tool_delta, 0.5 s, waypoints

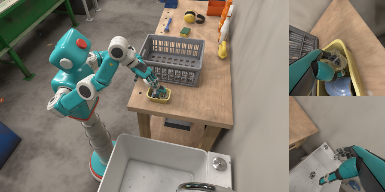R -21 494 476, 0 100 0, 97 0 -25, 63, tips 10 -8 81, 14 69 82, 3 70 83, -8 70 80, -19 69 68. L 54 886 717, -14 99 -3, -97 -14 -22, 15, tips 10 -18 82, 15 -43 83, 4 -43 83, -7 -27 44, -14 -26 40. Camera 1802, -4 77 63, 100 5 0

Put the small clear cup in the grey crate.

R500500500500500500500 L500503501500500500485t500494500i500508500m500507500r500500500l500500500
